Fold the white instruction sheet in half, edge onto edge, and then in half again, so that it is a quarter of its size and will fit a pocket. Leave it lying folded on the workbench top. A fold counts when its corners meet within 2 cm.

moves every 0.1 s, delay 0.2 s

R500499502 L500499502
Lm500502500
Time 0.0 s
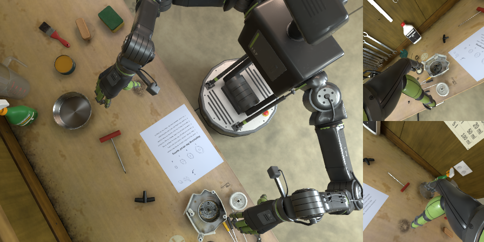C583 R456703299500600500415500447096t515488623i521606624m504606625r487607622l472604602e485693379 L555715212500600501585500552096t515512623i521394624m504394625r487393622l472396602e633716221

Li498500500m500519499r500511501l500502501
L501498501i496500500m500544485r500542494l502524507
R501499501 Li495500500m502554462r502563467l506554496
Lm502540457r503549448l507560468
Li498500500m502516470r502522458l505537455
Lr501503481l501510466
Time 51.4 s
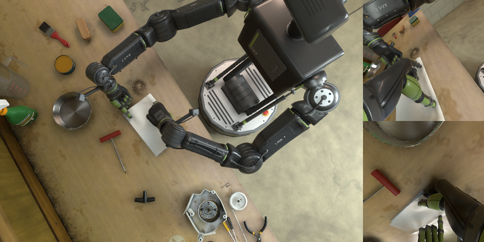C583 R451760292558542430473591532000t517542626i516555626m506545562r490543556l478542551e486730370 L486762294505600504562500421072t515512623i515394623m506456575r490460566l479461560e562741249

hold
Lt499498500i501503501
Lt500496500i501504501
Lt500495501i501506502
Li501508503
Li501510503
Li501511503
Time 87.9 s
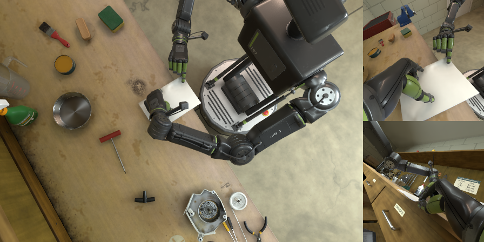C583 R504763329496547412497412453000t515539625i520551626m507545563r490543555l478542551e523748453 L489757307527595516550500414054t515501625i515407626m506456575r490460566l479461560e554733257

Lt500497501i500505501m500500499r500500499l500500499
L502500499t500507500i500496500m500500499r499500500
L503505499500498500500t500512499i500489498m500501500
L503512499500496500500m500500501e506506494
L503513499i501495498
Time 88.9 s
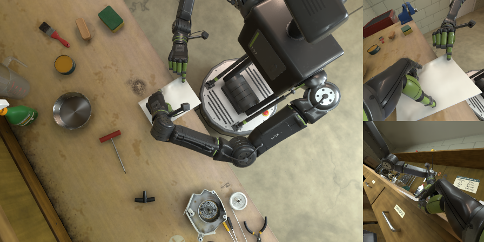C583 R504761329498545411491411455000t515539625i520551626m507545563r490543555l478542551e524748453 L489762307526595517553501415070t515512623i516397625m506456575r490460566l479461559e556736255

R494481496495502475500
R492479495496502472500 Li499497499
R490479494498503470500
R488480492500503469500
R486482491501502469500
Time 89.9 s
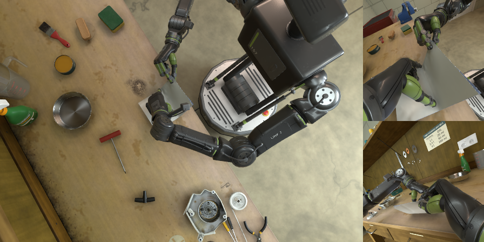C583 R493743322529528408416462462000t514539625i520551626m507545563r490543555l478542551e524760445 L489762307526595517553500415072t516512623i515394624m506456575r490460566l479461559e556736255

R482495488510503473500
R484498490510504477500 Lt498498500
R490499494506503486500 Lt499496501
R498499498502501497500 Lt499494502i499500500
R510500505496498512500
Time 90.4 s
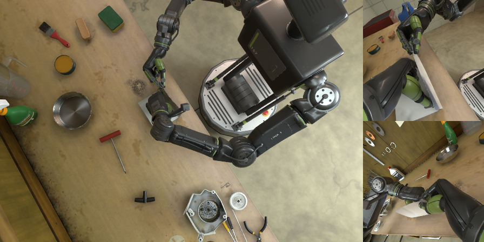C583 R483741317537526411407512465000t513540625i520550626m507545563r490543555l478542551e514765431 L489762307526595517553501415072t515512622i515393623m506456575r490460566l479461559e556736255

R520500511491497526500 L502501500t499489504i499505502
R523503514489497532500 L500494499t499488502i500513502
R522505513490497531500 L496486496499500501500t499490501
R514503508494498520500 L488482488498500503500t500492500
R507501502 L480482479497500504500t500498499i500505500
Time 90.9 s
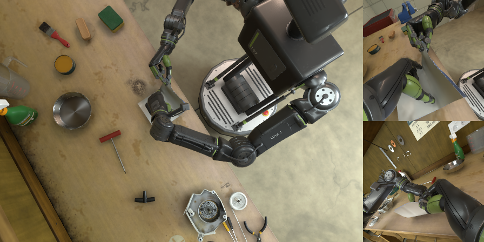C583 R490742321531527409411475462000t513540624i520550625m507545563r490543555l478542551e521765438 L489760306526595516553500415057t515502625i515403625m506456575r490460566l479461559e555735255

L475487475497500504500t501500500i500502500
R501499499 L474493475497500504500t500495501i500508501m500500498r500500499
L477499480t500497500i500503500m500500499r499500500e486477520
L482502485t500492500i500507500m500500498r500500499l500500499e488477522
L490502491499500501500t500489500i500509500m500500497r500500497l500500497e493486516
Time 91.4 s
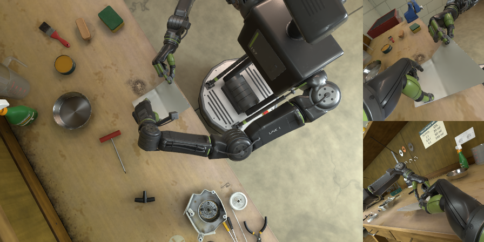C583 R492743322529528408415464463000t513540624i520550625m507545563r490543555l478542551e525763443 L475755295521597512553499415046t515495625i515413626m506456574r490460565l479461559e548722263

Lt500503500i500496500m500500501r500500501l500500501e498495506
hold
Lr500500502l500500502
hold
hold
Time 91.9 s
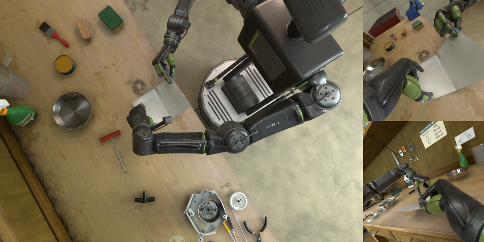C583 R492743322529528408415464462000t513540624i520550625m507545563r490543555l478542551e525763443 L472756292520597511553499415048t515496625i515410626m506456574r490460566l479461560e546718267

L487502501495503508500
L475506502492505514500t500507500i500493500e489487524
L481510502494504510500e493490520
L494512499497501504500e498500507
L501511498e500505499
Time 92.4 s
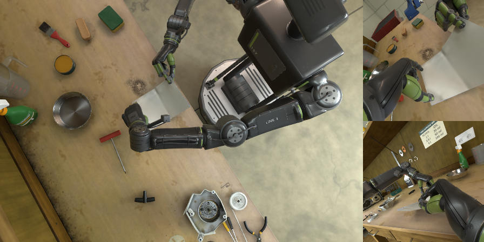C583 R492743322529528408415464463000t513540624i520550625m507545563r490543555l478542551e525763443 L464759293508600503549499413057t515502625i515404626m506456574r490460566l479461560e543715273

L502507499500500501500e499504499
Le500502499
hold
Li500502500m500500499
Lr500499499l500500499
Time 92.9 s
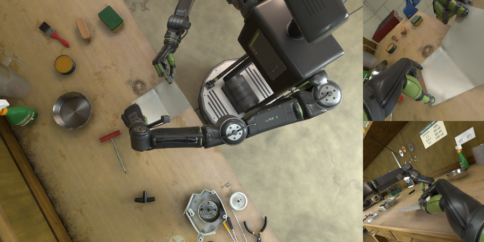C583 R492743322529528408415464462000t513540624i520550625m507545563r490543555l478542551e525763443 L463762293506600503549500413060t515504625i515402625m506456574r490460566l479461560e544716272

hold
R500498499500500499500 Lt500499500m500500499r500500499
R494496496502503491500 L505502501500500498500r500500499
R487494494505507482500 L507502503501500496500
R483493492506506477500 L509502504502500495500t500499500i501502501
R480493490507504475500 L510502505502500495500l501500499
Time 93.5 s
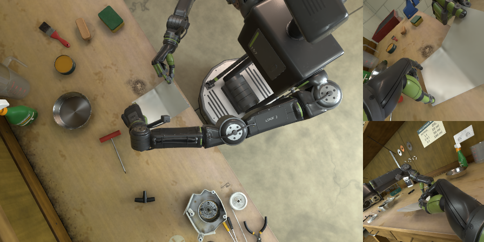C583 R490742321528527408410473464000t513540624i520550625m507545563r490543555l478542551e524768437 L464762293507600504549500413060t515504625i514402625m506456573r490460565l478461559e544716272

R478495489509504475500 L510502505502500495500
R477497489510504474500 L508503504502500495500
R478500489511504473500 L506502502
R478503490512505473500
R479506490513505473500
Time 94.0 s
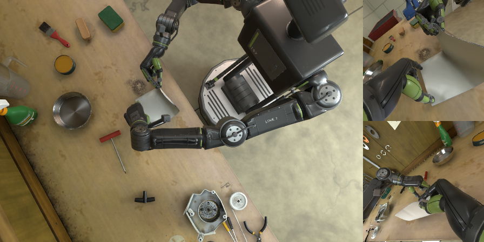C583 R478740316534526409407523472000t513540624i520550625m507545563r490543555l478542551e509765423 L467762295515599508549500413059t515503625i514402625m506456573r490460564l479461558e544717272

R482508489513505473500
R484510490513505475500
R486511491513505478500 L503502500500500499500
R490511494512504482500 L501500497505493500500e505505487
R494510496510504485500 L499498494511486501500e512508471
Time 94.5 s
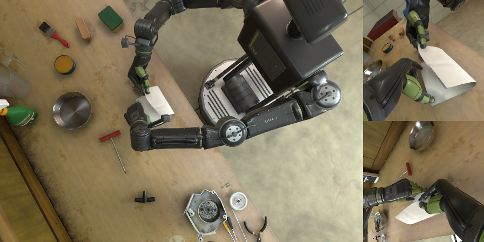C583 R467745311539528412429570491000t513540624i520550625m507545563r490543555l478542551e496757409 L468762295515599509549500413059t515503625i515402625m506456573r490460564l479461558e544717272

R497509496509504487500 L498497490514482502500e520512464
R498508496508504489500 L499498489515480503500e522516462
R498508498508503489500 L499499489515479503500t501501500i500499500m500500502r500500502l500500502
R498508499508503489500 L499500489514479502500
R499509499508504490500 L499502491510481500500m500500501
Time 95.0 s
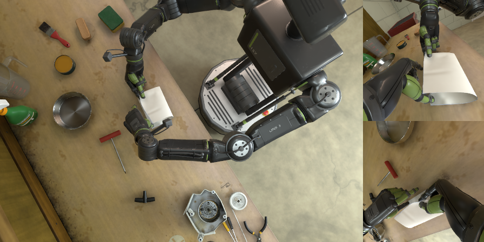C583 R464751309541532415451587509000t513540624i520550625m507545563r490543555l478542551e492753402 L465759292507595531571517432057t514502625i515404626m506456573r490460564l479461558e554722254

R500508499507504491500 L500504493507485498500
R500506499506503492500 L501504497505491499500t501504499
R500505499505503493500
R501503499503502496500e500500492 Lt502505499
hold
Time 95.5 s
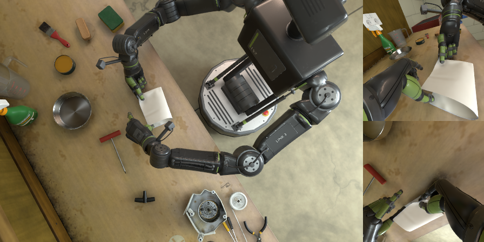C583 R463756308542535417469592523000t513540624i520550625m507545563r490543555l478542551e491751397 L464758289498590544587524456057t514501625i515403626m506456574r490460566l479461560e559725247

R501499500 Lt502505499
hold
Lt501506499
R501499500501501500500
R503502500505504498500
R505504500509507496500e496493497
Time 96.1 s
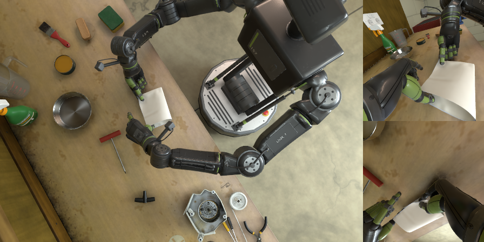C583 R463757308542536417471592525000t513540624i520550625m507545563r490543555l478542551e491751396 L463758289498590544587524456058t515503624i515403626m506456574r490460566l479461560e559725247

R505506500508508495500e495491501
R504506501505507494500
R502505501503505496500
R501504500501502498500
Lt500505499
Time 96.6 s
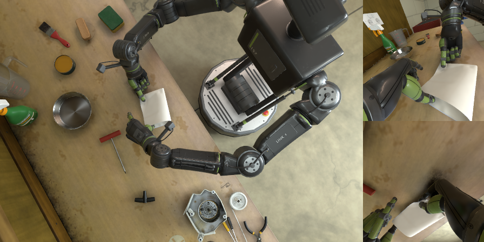C583 R464760309535542416483591538000t513540624i520550625m507545562r490543555l478542551e490749397 L463758289498590544587524456059t516503624i515403626m506456574r490460566l479461560e559725247

hold
hold
R502495500
R503489500498499502500 Lt499505499
R504484501490496511500
R505483503483493520500
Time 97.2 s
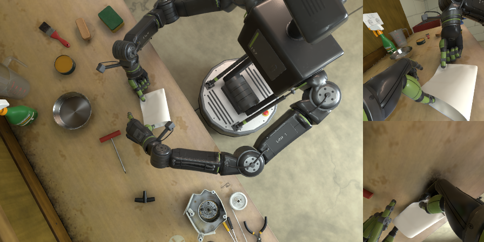C583 R464760309535543417484590540000t513540624i520550625m507545562r490543555l478542551e490749396 L464758289498590544587524456059t516504624i515403626m506456574r490460566l479461560e559725247

R507483504483492522500
R509483504486493521500 L503503500t499496500i500504499
R510485503489494520500 L503498494500499500500t500488500i500510499
R510487503491495518500 L503492488501496499500t500487500i500510499
R507491502494497510500 L508486481502488498500t500488500i500513500
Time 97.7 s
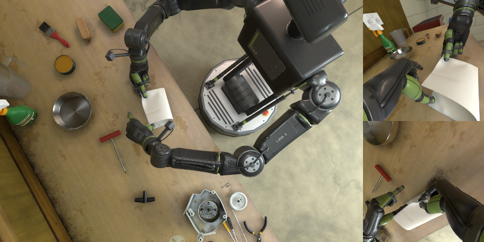C583 R467751310532532411449585512000t512541624i520550625m507545563r490543555l478542551e494753410 L464758289498590544587523456056t516502624i515406626m506456574r490460566l479461560e560725247

R504497501498499503500 L516487476503480495500t500488500i500514500
L523491479504474493500t500489500i500512500e535480468
Re500501498 L526496486505471492500t500491500i500505500e535473472
L527499495505472492500t500498500i500503500e531471479
L526501502505475493500t500498500
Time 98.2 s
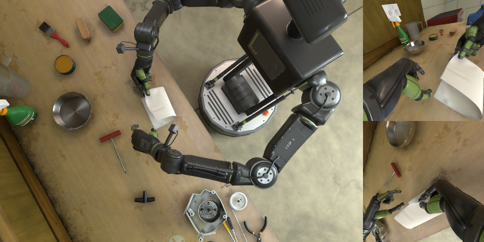C583 R469748311532530410438578505000t512541624i520550625m507545563r490543555l478542551e496754413 L470754278492588546598516488026t515482624i515426625m506456574r490460566l479461560e574716233

L525503505505476493500t500501500i500501500r500500499l500500499e517486491
L524504504504476492500t500499500r499500500l500500499e512495494
L519502502504479494500i500501500r500500499e509495496
L510500501502489497500t500498500r500500501l500500501e503496499
R501498500 Lr500500499l501500500
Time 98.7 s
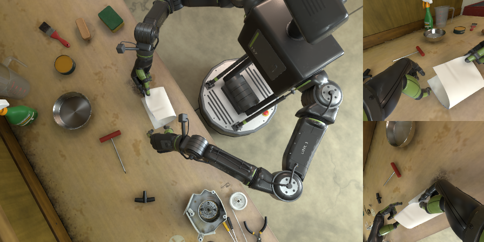C583 R469748311532530410438578505000t512541624i520550625m507545563r490543555l478542551e496754413 L482756279483587546595503531024t515480624i516427625m506456574r490460566l479461559e583709228

Lr500500501l500500501
L501499501500500500500
hold
L501499500
L502500503500499500500
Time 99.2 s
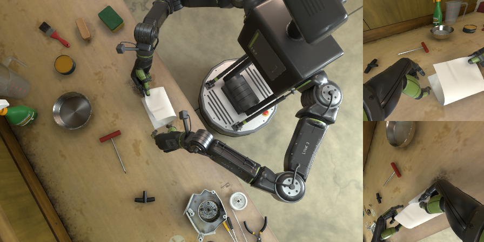C583 R469748311532530410438578505000t512541624i520550625m507545563r490543555l478542551e495754413 L485756279480587546592500540022t515479624i516428625m506456574r490460566l479461560e584708228

L506502510500498500500l500500499
L507504515500498501500t500505500i500495500
L502508515
L498511512500499500500
L498513506
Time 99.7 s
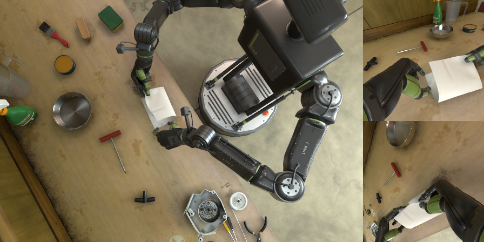C583 R469748311532530410438578505000t512541624i520550625m507545563r490543555l478542551e495754413 L486758283479587545591500542025t515481624i516425625m506456574r490460567l478461559e582710228

R500501500504501496500 L500512502
R499505498514506485500 L501506500
R498509496521510475500
R498512496521511472500 Lt498501500
R499513497517511474500e490485473 Lt497501500i499500500
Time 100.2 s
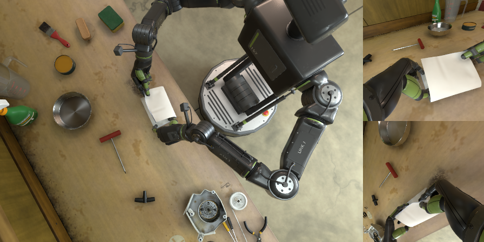C583 R469750311531537413451585519000t512541624i520550625m507545563r490543555l478542551e491750405 L485762286478586545590500543028t517483624i516423625m506456574r490460567l478461559e581712229

R499512497515511477500e491482482 Lt496501500
R499511498513509480500e491480488
R500510499510507485500e493484492 Lt496500500
R499509500507505490500e496489496 Li500499500
R500508500 Li500499501
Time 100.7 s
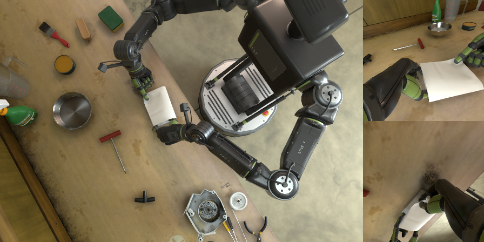C583 R468757309535547419498587550000t512541624i520550625m507545563r490543555l478542551e486741396 L485762286479586546590500543029t517484624i515423625m506456574r490460567l478461559e580712229

R500506500 Lt495501501
Li500498500
hold
Lt495501500i500499500
L501505501t494501499i500501500
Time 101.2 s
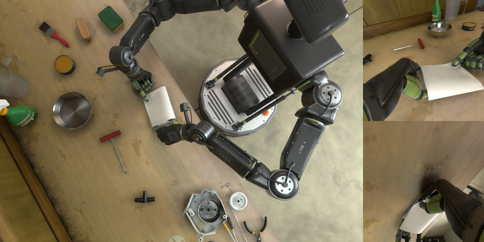C583 R468761309535549420505584553000t512541624i520550625m507545563r490543555l478542551e486740396 L485761286478586546590500543029t516483625i515422626m506456574r490460567l478461559e580712229

hold
hold
Lt494501500
R500499501
Lt494501500
hold
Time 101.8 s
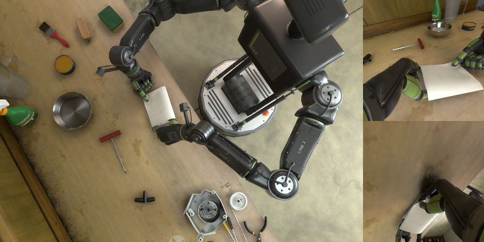C583 R467761309535549420505584553000t512541624i520550625m507545563r490543555l478542551e486740396 L485762286479586546590499543029t516483624i515423625m506456574r490460567l478461559e580712229

hold
R503499502
R504499504
R503501503
R502504501 Lt494502500
hold
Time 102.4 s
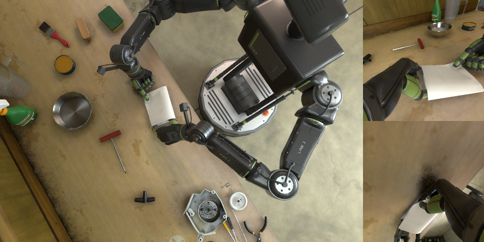C583 R468761310535549420505585553000t512541624i520550625m507545563r490543555l478542551e486741397 L485761286479586546590499543029t515483624i515423625m506456574r490460567l478461559e580712229

Ri499488495 Lt494502500
hold
hold
R501502500
L502504499
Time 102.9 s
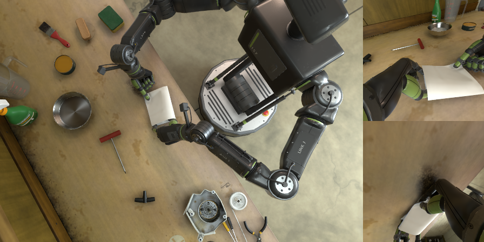C583 R468761310535548420504585553000t510540624i517549625m507545562r490543555l478542551e486741398 L485761286479586546590499543029t515483624i515423625m506456574r490460567l478461559e580712229

L503500497
L505494492t493509499i500494500
L508485486499501501500t494523498i500482500
L511477482499503501500t500522499i500481500
L512474485497511501500t505512500
L510474489494520502500t505501501
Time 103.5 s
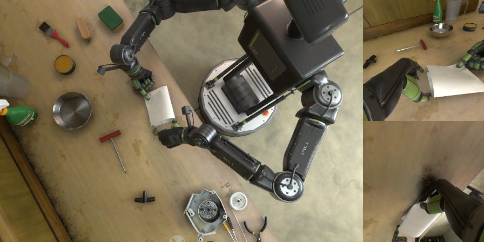C583 R468761310535548420505585553000t510540624i517549625m507545562r490543555l478542551e486741397 L488756280479587545591500541056t509503624i515406626m506456574r490460567l478461559e586709227

L509474493491527503500t504498501
L508475496490531504500
L505479504490532504500t501499500
L501485512490533504500
L496492523490533504500e474504511
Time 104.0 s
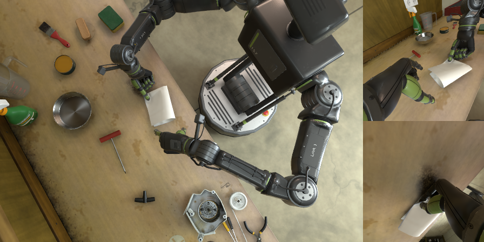C583 R468761310535548420504585553000t510540624i517549625m507545562r490543555l478542551e486741397 L493744277495592538599509493060t515504624i515402626m506456574r490460567l478461559e589705225

L493497530490533504500e467502516
L493498533489533504500
L493498533489533504500
L493499533490532503500
L493499532490531503500
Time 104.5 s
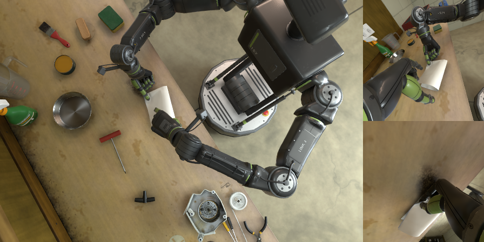C583 R468761310535548420505585553000t510540624i517549625m507545562r490543555l478542551e486741397 L490741292506598519575508434059t515504624i515402626m506456574r490460567l478461559e572707234

L494498529491529504500
L496498524492524503500e475495527
L499499514495514502500e487494516
hold
hold
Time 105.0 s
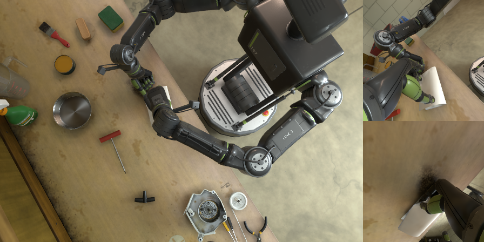C583 R468762310535548420505585553000t510540624i517549625m507545562r490543555l478542551e486741397 L487741305505600502537500407059t515504624i515402626m506456574r490460567l478461559e558705248

hold
L512505504498502505500
L524513509497505510500
L527521509497506510500
L522526507497504507500
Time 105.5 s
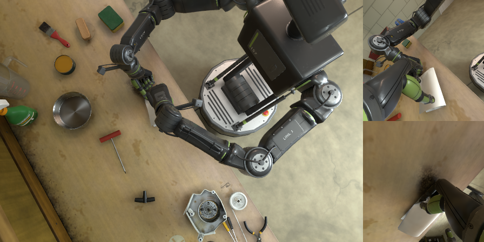C583 R468761310535548420505585553000t510540624i517549625m507545562r490543555l478542551e486741397 L492744307497600499533500406059t515504624i515402626m506456574r490460567l478461559e561707244

L512529504499502504500
L504528502e504513496
L500523500500501500500
L500515499
L500508499
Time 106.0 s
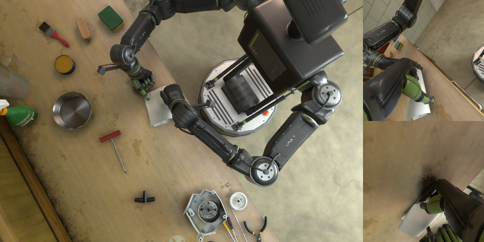C583 R468762310535548420505585553000t510540624i517549625m507545562r490543555l478542551e486741397 L497759308490599497529500404059t515504624i515402626m506456574r490460567l478461559e565713240

hold
hold
hold
L498498499
L494497498
R501499500 L494498498
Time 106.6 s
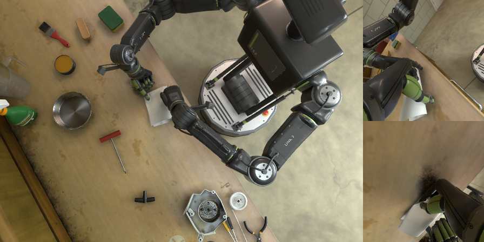C583 R468762310535548420505585553000t510540624i517549625m507545562r490543555l478542551e486741397 L496761308490599497529500404059t515504624i515402626m506456574r490460567l478461559e565715240

R501497500 L496499498
L498499499
R502498500 L499499499
R502501500
R502504500 L501499500
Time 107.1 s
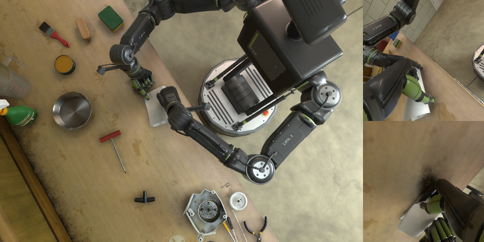C583 R468761310535549420505584553000t510540624i517549625m507545562r490543555l478542551e486741397 L493761307490599497529500404059t515504624i515402626m506456574r490460567l478461559e564715241

hold
hold
hold
L502488500
L502477500
L498469498500499499500
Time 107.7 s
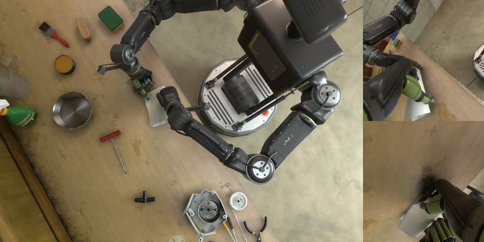C583 R468762310535548420504585553000t510540624i517549625m507545562r490543555l478542551e486741398 L494760307490599497529500404059t515504624i515402626m506456574r490460567l478461559e564714241

L492468496501499497500
L484476492502498494500e487489514
L479488489503498492500e484494518
L485504492502499495500e488502513
L496517497e495509504
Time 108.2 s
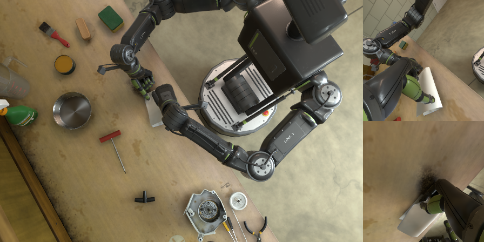C583 R468761310535548420504585553000t510540624i517549625m507545562r490543555l478542551e486741398 L489746305497600499531500405059t515504624i515402626m506456574r490460567l478461559e559708247

L504523499
L508523501t500506499i500494499
L509521502t500508499i500493499
L508518502500500500500
L508515502
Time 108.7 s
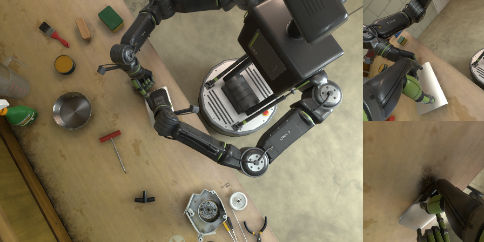C583 R468762310535548420504585553000t510540624i517549625m507545562r490543555l478542551e486741398 L488756304500600500531500405064t515507624i515398625m506456574r490460567l478461559e559714246

L507512502
L505506501i500498499
L503503500i501497499
hold
hold
